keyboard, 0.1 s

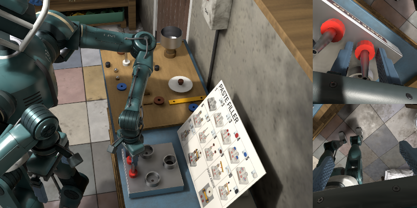R -227 838 567, 0 100 0, -30 0 -95, 110. L -56 1163 877, 0 100 1, -55 -1 83, 40. Base. Camera 1227, 2 71 71, 100 -3 0

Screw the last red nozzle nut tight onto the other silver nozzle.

L> q11
